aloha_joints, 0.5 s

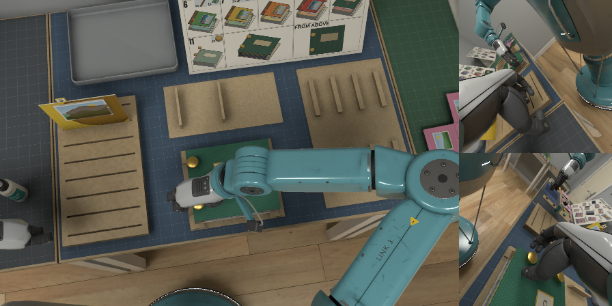R joints 118 52 -118 131 92 -35 -9, 383 -105 59, 1 0 -100, 11 99 0, 43, tips 15 18 125, 24 75 125, 7 76 125. L joints 112 82 -102 135 113 -58 -44, 345 227 94, 0 0 -100, -1 100 0, 23, tips 16 -20 106, 17 -73 107, 6 -44 74. Torso joints 207. Base. Camera 199 -143 979, 29 -4 -95, -14 -99 0
[1.951, 1.431, -1.786, 2.355, 1.980, -1.016, -0.775, 0.24, 0.016, -0.020, 0.106, 0.017, -0.073, 0.107, 0.006, -0.044, 0.074, 2.062, 0.905, -2.064, 2.293, 1.610, -0.614, -0.165, 0.45, 0.015, 0.018, 0.125, 0.024, 0.075, 0.125, 0.007, 0.076, 0.125, 0.207, 0.000, 0.000, 0.000]

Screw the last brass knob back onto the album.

[1.949, 1.430, -1.788, 2.353, 1.980, -1.014, -0.777, 0.24, 0.016, -0.020, 0.107, 0.016, -0.073, 0.107, 0.007, -0.044, 0.073, 1.840, 0.731, -1.791, 1.952, 2.152, -1.113, -1.264, 0.45, 0.014, 0.018, 0.125, 0.024, 0.075, 0.125, 0.007, 0.076, 0.125, 0.207, 0.000, 0.000, 0.000]
